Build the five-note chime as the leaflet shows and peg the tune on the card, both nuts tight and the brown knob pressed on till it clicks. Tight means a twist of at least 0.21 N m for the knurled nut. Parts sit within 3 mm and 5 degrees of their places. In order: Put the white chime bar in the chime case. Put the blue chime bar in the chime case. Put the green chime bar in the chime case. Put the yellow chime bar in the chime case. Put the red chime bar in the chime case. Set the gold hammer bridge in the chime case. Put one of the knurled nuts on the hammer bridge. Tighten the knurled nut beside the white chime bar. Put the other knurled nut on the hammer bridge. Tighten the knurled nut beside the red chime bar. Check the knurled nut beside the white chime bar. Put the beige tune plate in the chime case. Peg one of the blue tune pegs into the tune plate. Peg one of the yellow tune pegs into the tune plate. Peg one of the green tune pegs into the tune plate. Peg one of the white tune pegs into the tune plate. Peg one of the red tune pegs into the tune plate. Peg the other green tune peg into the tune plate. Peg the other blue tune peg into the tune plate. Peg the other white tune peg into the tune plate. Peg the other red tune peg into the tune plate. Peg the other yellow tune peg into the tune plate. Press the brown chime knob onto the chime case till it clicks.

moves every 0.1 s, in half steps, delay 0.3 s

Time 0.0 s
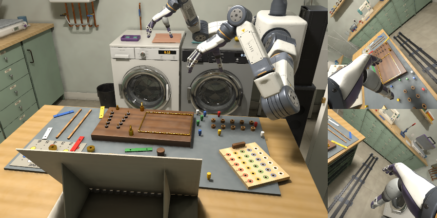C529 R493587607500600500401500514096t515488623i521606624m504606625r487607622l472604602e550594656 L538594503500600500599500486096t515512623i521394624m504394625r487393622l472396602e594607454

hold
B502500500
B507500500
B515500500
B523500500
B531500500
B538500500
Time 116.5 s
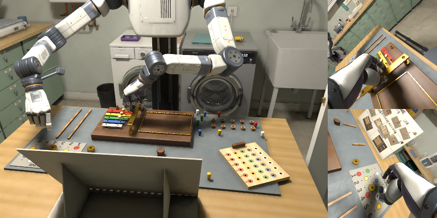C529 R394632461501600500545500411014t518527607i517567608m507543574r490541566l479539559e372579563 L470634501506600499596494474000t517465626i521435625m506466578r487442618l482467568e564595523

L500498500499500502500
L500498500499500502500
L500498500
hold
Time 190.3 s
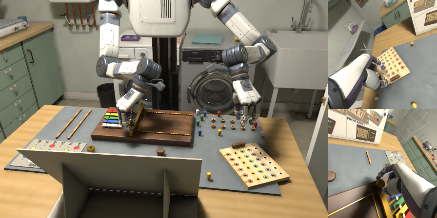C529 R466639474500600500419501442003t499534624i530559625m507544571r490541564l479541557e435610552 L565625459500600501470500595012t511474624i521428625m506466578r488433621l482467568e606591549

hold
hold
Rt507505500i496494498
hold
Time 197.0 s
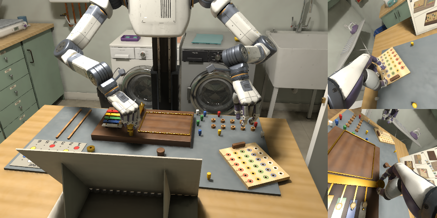C529 R466639474501600500585499448011t514528624i516564626m506544563r490541557l479541551e393591548 L565625459500600501470500595012t511474624i521428625m506466578r488433621l482467568e606591549

R500500500502540501500
R500500503502540501500
R500500503499540502500
R500500503499540502500
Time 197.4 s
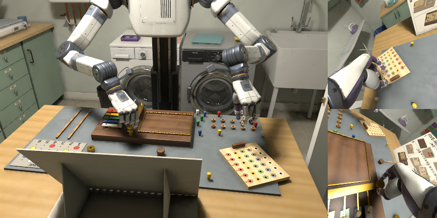C529 R466639474501600500571499429012t515527624i516564626m506545562r490542556l478542551e393593551 L565625459500600501470500595012t511474624i521428625m506466578r488433621l482467568e606591549

R502500501500540500500
R502500501500540500500
R502500501500540500500
R502500501502540501500
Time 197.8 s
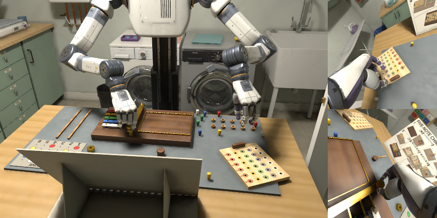C529 R466639474500600500549500413012t515528624i516564626m506545562r490542556l478542551e396598554 L565625459500600501470499595012t511474624i521428625m506466578r488433621l482467568e606591549

R502500501502540501500
R502498501502540501500
R502498501500540500500e531514497
R503500502500540500500
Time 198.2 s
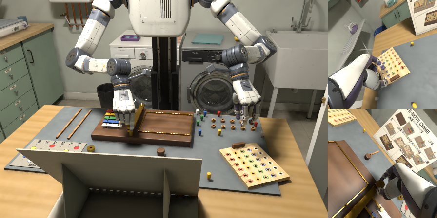C529 R466639474501600500519500402012t515528624i516564626m506545562r490542556l478542551e401602556 L565625459500600501470500595012t511474624i521428625m506466578r488433621l482467568e606591549

R503500502502540501500
R502500501502540501500
R502500501502538501500
R500500503502538501500
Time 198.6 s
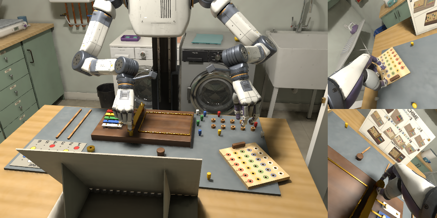C529 R466639474501600500491500400012t515528624i516564626m506545562r490542556l478542551e407605556 L565625459500600501470499595012t511474624i521428625m506466578r488433621l482467568e606591549

R502500501502540501500
R502500501502540501500
R503500502502540501500t506531488r500501499
R503500502502540501500
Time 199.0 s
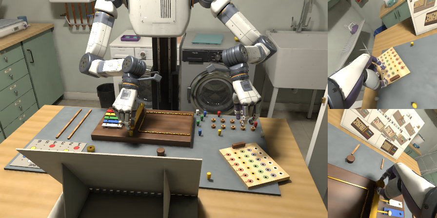C529 R466639474501600500464500407012t515528624i516564626m506545562r490542556l478542551e415608556 L565625459500600501470500595012t511474624i521428625m506466578r488433621l482467568e606591549

R503500502502540501500e539500486
R503498502500540500500
R503498502500538500500
R503500502502538501500
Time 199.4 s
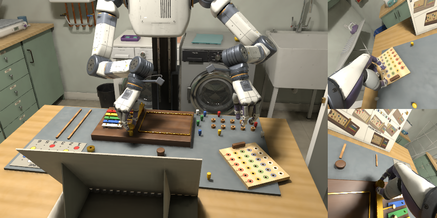C529 R465639474501600500440501420012t516528624i516564626m506545562r490543556l478542551e424609554 L565625459500600501470500595012t511474624i521428625m506466578r488433621l482467568e606591549

R504500501502540501500
R503500500502540501500
R503500500502530501500
R503500500500516500500
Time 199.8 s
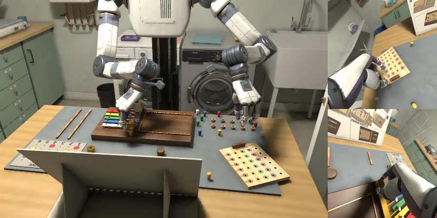C529 R465639474500600500420500440012t516528624i516564626m506545562r490543556l478542551e431609552 L565625459500600501470500595012t511474624i521428625m506466578r488433621l482467568e606591549

hold
R503500500501500498500
hold
Rt504523492i503476491
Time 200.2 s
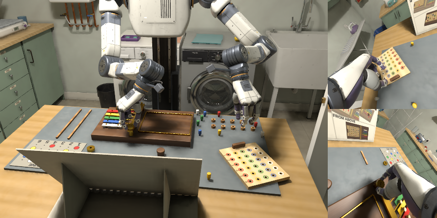C529 R465639474500600500411500455012t516528624i516564626m506545562r490543556l478542551e438608550 L565625459500600501470500595012t511474624i521428625m506466578r488433621l482467568e606591549

Rt501508498i500492498
Rt500499500i500501500
Rt500497500i501503500
R502500501t500495500i501504500
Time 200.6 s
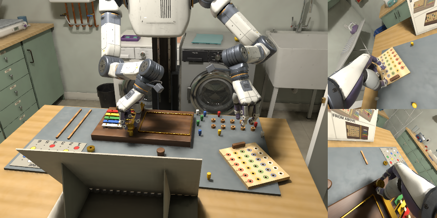C529 R465639474500600500411500455012t516528624i516564626m506545562r490543556l478542551e438608550 L565625459500600501470500595012t511474624i521428625m506466578r488433621l482467568e606591549

Rt500491500i500509499m500499505r500499504l500499504
Rt500493500m500499506l500499503
Rt500497500i499504500m500501507r500498507l501498506
R500500500500498500500m500500506r500499503l500500503
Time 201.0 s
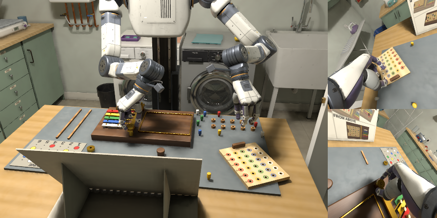C529 R466639474501600500411501455018t515524624i516569626m506545563r490543556l478542551e438608550 L565625459500600501470500595012t511474624i521428625m506466578r488433621l482467568e606591549

R500500500500486500500m500500505r500500502l500500503
R500500500500470500500m500499504r500500502l500500502
R497500500500450500500
R499500502500432500500r500500502e425502516
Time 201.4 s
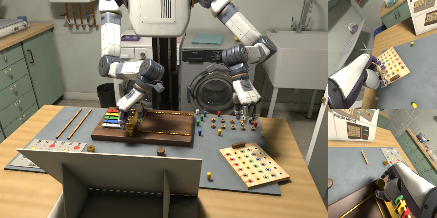C529 R466639474501600500411501454025t515519624i515575626m506544571r490541562l478540556e438608550 L565625459500600501470500595012t511474624i521428625m506466578r488433621l482467568e606591549

R498500499500414500500r500500502l500500501e404496518
R500500500500400500500e394490519
R500500500500396497500e394482519
R500500500500394497500r500500501l501499501e396470513
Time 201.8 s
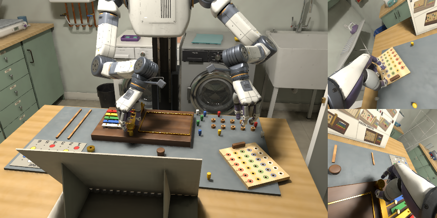C529 R466639474500600501435500424025t515519624i515575626m506543574r490541564l478540558e429609553 L565625459500600501470500595012t511474624i521428625m506466578r488433621l482467568e606591549

R498498499500396497500e403458503
R498498499500394497500
R498498499500394497500
R498500499500396497500
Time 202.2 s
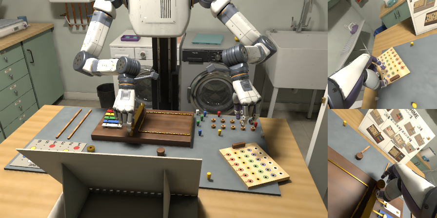C529 R466639474500600501492501400025t515519624i515575626m506543574r490541566l478540559e409606556 L565625459500600501470500595012t511474624i521428625m506466578r488433621l482467568e606591549

R500498497500398497500
R500498497500400497500
R500498497500408497500
R501498498501416496500
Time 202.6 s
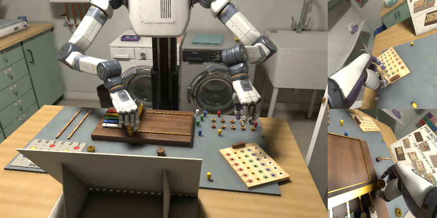C529 R466639475499600501567501426025t515519624i515575626m506543574r490540566l479539560e394595552 L565625459500600500470500595012t511474624i521428625m506466578r488433621l482467568e606591549

R501496498502434497500
R501496498501452498500
R500498500500474500500
R500500500500490500500
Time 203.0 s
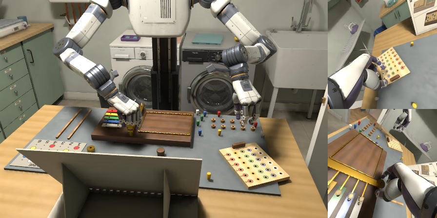C529 R466639474500600500598500478025t515519624i515575626m506543574r490540566l479539560e394588544 L565625459500600501470500595012t511474624i521428625m506466578r488433621l482467568e606591549

hold
R500500500
hold
Rt500504500i500494500
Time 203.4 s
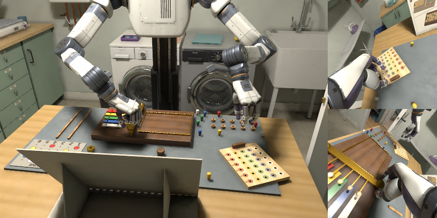C529 R466639474501600500600499494025t515519624i515575626m506543574r490540566l479539560e397586540 L565625459500600501470500595012t511474624i521428625m506466578r488433621l482467568e606591549

hold
Rt500504500i500494499
Rt500504500i500494499
Ri500495500
Rt500503500
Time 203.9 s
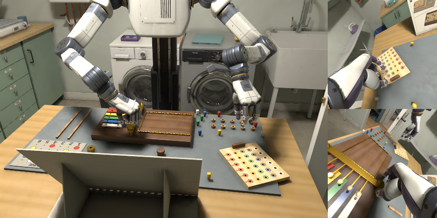C529 R466639474501600500600499494020t515522624i515571626m506543574r490540566l479539560e397586540 L565625459500600501470500595012t511474624i521428625m506466578r488433621l482467568e606591549

Rt500501500i500502500
Rt500510498i501491497m500500499r500500499l500500499
Rt501521494i503479493m500500497r500500497l500500497
Rt503530489i505471488
Rm500500497r500500497l501500497
Rt502530489i505471488m500500497r500500497l501501497
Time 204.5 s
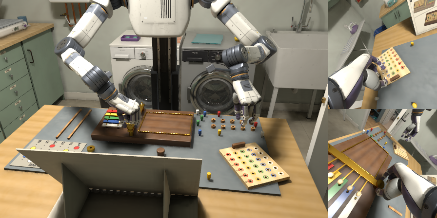C529 R466639474501600500600499494014t516526624i515566625m507543574r490540566l479539560e397586540 L565625459500600501470500595012t511474624i521428625m506466578r488433621l482467568e606591549

Rt502529489m500500497
Rm500500497r500500497l500500498
Rm500500497r500501497l500500498
hold
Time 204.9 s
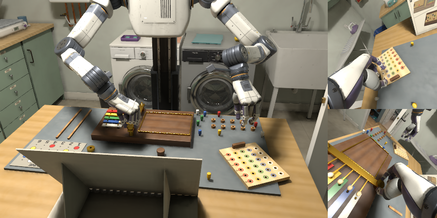C529 R466639474501600500600499494011t516528624i515564625m507544570r490540562l479539556e397586540 L565625459500600501470500595012t511474624i521428625m506466578r488433621l482467568e606591549

Rt505529489m500500497r500501497l500501498
hold
hold
R500500500500504500500t507530489m500501498r500501499l500501499
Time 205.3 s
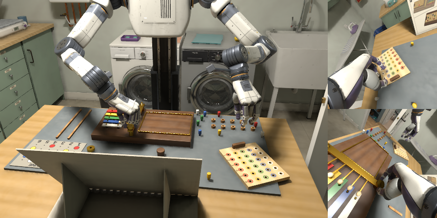C529 R466639474501600500600499494011t513528624i518564625m507544566r490541558l479540553e397586540 L565625459500600501470500595012t511474624i521428625m506466578r488433621l482467568e606591549

R500500500500508500500
R499500502500514500500
R499500502500518500500
R499500502500522500500
R500500500500528500500t509530489r499501499
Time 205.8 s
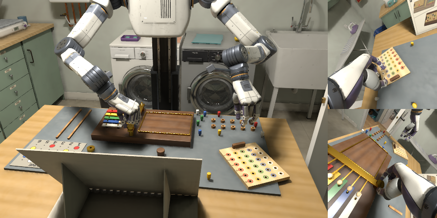C529 R466639474501600501600499492012t514528624i518564625m507544563r490542556l478541551e397586541 L565625459500600501470500595012t511474624i521428625m506466578r488433621l482467568e606591549

R500500500500534500500
R500500500500538500500
R502500501500540500500
R502500501500540500500
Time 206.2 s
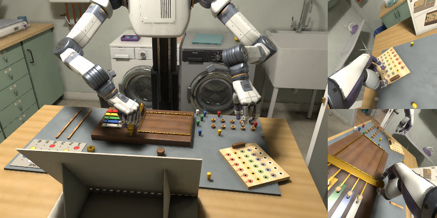C529 R466639474501600500597499477011t513528624i519564625m507545563r490542556l478541551e395587543 L565625459500600501470499595012t511474624i521428625m506466578r488433621l482467568e606591549

R500500503500540500500
R500500503500540500500t509530488
R502500501500532500500
R502500501500520500500
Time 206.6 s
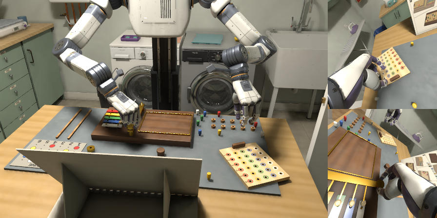C529 R466639474501600500589499455011t515528624i519564625m507545563r490543556l478541551e392589547 L565625459500600501470499595012t511474624i521428625m506466578r488433621l482467568e606591549

R502500501499514502500
R500500500500494500500t511530488
hold
hold
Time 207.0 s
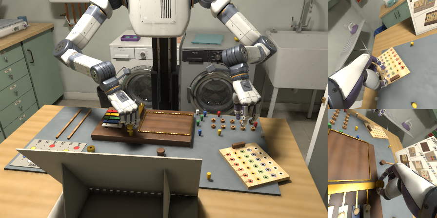C529 R466639474501600500575499434011t514528624i519564625m507545563r490543556l478541551e392591550 L565625459500600501470499595012t511474624i521428625m506466578r488433621l482467568e606591549

hold
hold
R502500501500506500500
R502500501500510500500
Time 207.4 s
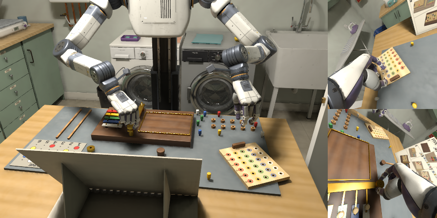C529 R466639474501600500577499436011t516528624i519564625m507545563r490543556l478541551e391591549 L565625459500600501470499595012t511474624i521428625m506466578r488433621l482467568e606591549

R502500501500512500500
R502500501500514500500
R502500501500516500500
R502500501500516500500
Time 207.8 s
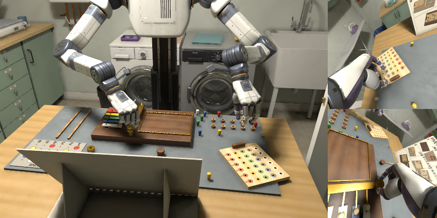C529 R466639474501600500575499434012t517528624i519564625m507545563r490543556l478541551e391591550 L565625459500600501470500595012t511474624i521428625m506466578r488433621l482467568e606591549

R502500501500516500500
R502500501500516500500t510530488
R502500501502516501500
R502500501502516501500
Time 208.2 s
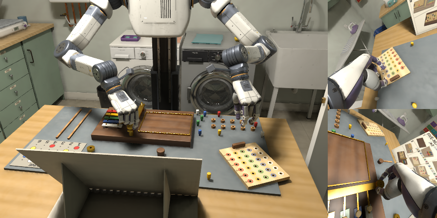C529 R466639474501600500569499427011t517528624i519564625m507545563r490543556l478541551e392592551 L565625459500600501470500595012t511474624i521428625m506466578r488433621l482467568e606591549

R502500501500516500500
R502498501500516500500
R502498501500512500500
R503500500500508500500
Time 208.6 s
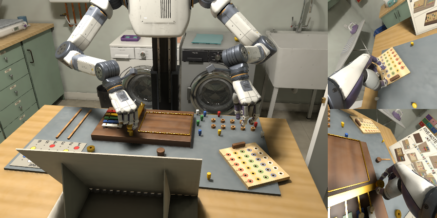C529 R466639474501600500561500421012t517528624i519564625m507545563r490543556l478541551e393594552 L565625459500600501470500595012t511474624i521428625m506466578r488433621l482467568e606591549

R503500500500506500500
R500498500500506500500
R500498500500506500500
R501500498500508500500
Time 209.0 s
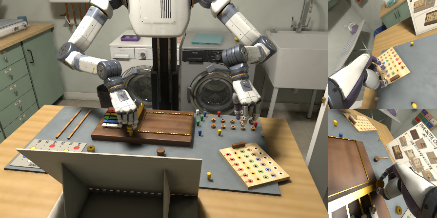C529 R466639474501600500554499416012t517528624i519564625m507545563r490543556l478541551e394595553 L565625459500600501470499595012t511474624i521428625m506466578r488433621l482467568e606591549

R503500500500508500500
R502498501500506500500
R500500500500506500500t511530487
R501500498500506500500
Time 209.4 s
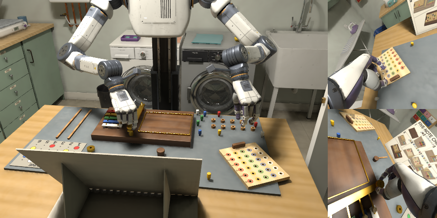C529 R466639474501600500551499414012t517527624i519564625m507545563r490543556l478541551e394596553 L565625459500600501470499595012t511474624i521428625m506466578r488433621l482467568e606591549

R500498500500506500500
R502498501500506500500
R501500498500508500500
hold
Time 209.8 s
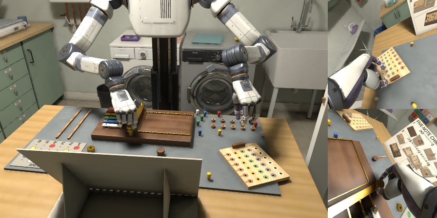C529 R466639474502600500549499413012t518527624i519564625m507545563r490543556l478541551e394596554 L565625459500600501470500595012t511474624i521428625m506466578r488433621l482467568e606591549

R502500501500506500500
R502500501500508500500
R502500501502508501500
R502500501502506501500
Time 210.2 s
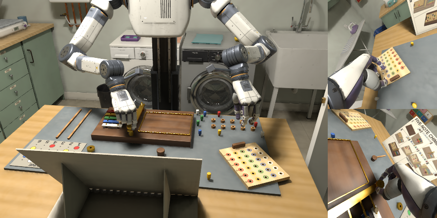C529 R466639474502600500545499411012t518527624i519564625m507545563r490543556l478541551e395597554 L565625459500600501470500595012t511474624i521428625m506466578r488433621l482467568e606591549

R501500498500506500500
R502500501500506500500
R502498501500508500500
hold
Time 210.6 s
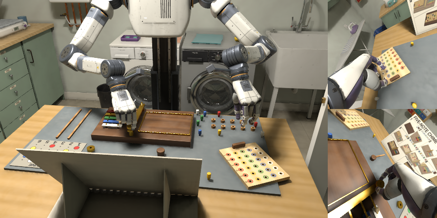C529 R466639474501600500542500409012t518527624i519564625m507545563r490543556l478541551e396598554 L565625459500600501470500595012t511474624i521428625m506466578r488433621l482467568e606591549

R500500500500506500500
R500500500500508500500
R502500501500500500500
Rt511530488
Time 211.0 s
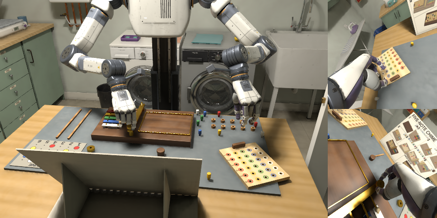C529 R466639474502600500539499408012t518527624i519564625m507545563r490543556l478541551e396598554 L565625459500600501470499595012t511474624i521428625m506466578r488433621l482467568e606591549

R500500500
hold
hold
hold
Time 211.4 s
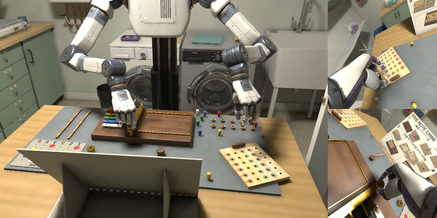C529 R466639474502600500539499408012t518527624i519564625m507545563r490543556l478541551e396598554 L565625459500600501470500595012t511474624i521428625m506466578r488433621l482467568e606591549

R502500501500504500500
R502500501500508500500
R502500501500510500500
R502500501500512500500
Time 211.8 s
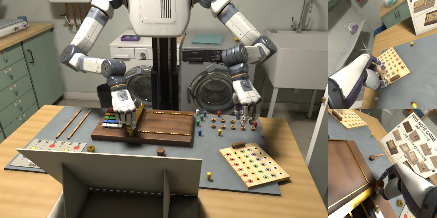C529 R465639474502600500539499408012t519527624i519564625m507545563r490543556l478541551e396598554 L565625459500600501470500595012t511474624i521428625m506466578r488433621l482467568e606591549

R502500501500512500500
R502500501502512501500
R502500501502510501500
R503500500500510500500
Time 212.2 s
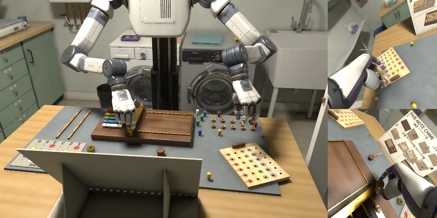C529 R465639474502600500534499406012t519527624i519564625m507545563r490543556l478541551e397599555 L565625459500600501470500595012t511474624i521428625m506466578r488433621l482467568e606591549

R502500501500510500500
R496500499500512500500t497520492i502472487
R493500507502510501500t489507499i503475488
R493498510502510501500
